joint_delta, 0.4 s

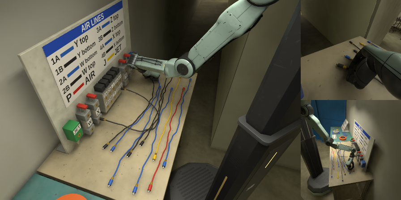R joints -24 26 55 -41 -91 145, 646 74 12, 42 -11 -90, -32 -95 -3, 0, tips 22 45 129, 25 62 131, 8 54 76, -14 51 68. Torso joints 794. Base. Camera -316 602 762, 66 -36 -66, -48 -88 0

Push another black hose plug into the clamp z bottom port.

R507544405514504573501t504523485i505479484m500500500r500500499 B500500500
